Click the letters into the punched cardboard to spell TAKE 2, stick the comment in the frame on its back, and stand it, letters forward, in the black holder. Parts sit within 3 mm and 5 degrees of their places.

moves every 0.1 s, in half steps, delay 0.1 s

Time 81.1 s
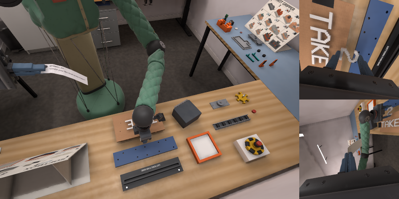C555 R429583336594521527480598494000e257585349 L498692327501600499528499404053e518652452

L404498552
L401498553500502502500
L415498544
L434498533e480516498
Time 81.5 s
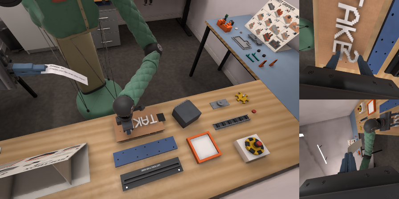C555 R429583336594521527480598493000e257585348 L479691337501600499527498404053e515660457

L461498519
hold
hold
hold
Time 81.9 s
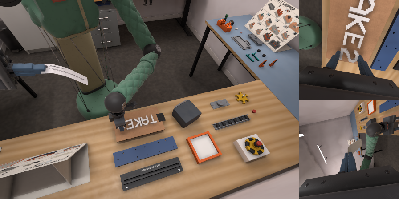C555 R429583336594521527480598494000e257585348 L474692339501600499527499404053e514661458

L488506498
L479516494
L483514494
L496508499
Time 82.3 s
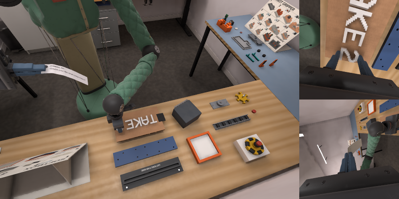C555 R429583336594521527480598494000e257585348 L471694338501600499527499404053e511662457

L500502502
L498500502
L500500500
L502500500
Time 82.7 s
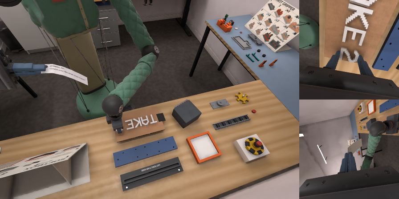C555 R429583336594521527480598493000e257585348 L471695338501600499527499404053e511662456

L504500503
L503500505
L501498506
L499498506
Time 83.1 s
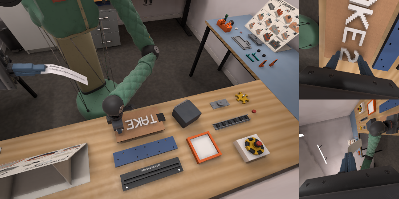C555 R429583336594521527480598494000e257585348 L471695338501600499527499404053e511663457

L497504504
L498510502
L500508502
L500504502
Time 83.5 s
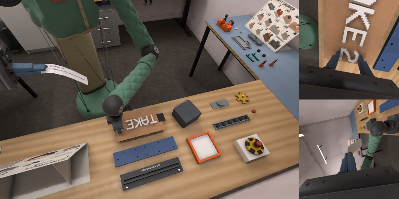C555 R429583336594521527480598493000e257585348 L471696338501600499527499404053e511663457

L500496502
L500488500
hold
hold
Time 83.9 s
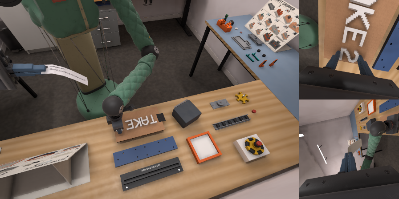C555 R429583336594521527480598494000e257585348 L471695337500600499527499404053e511663457

L501494504
hold
hold
hold
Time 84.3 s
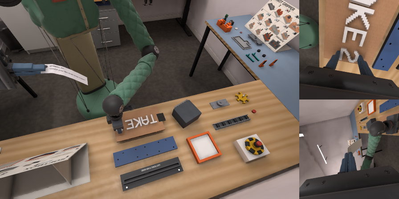C555 R429583336594521527480598493000e257585348 L471695338500600499527499404053e511663457

L500500502
L499502504500500500517
L499502504
hold
hold
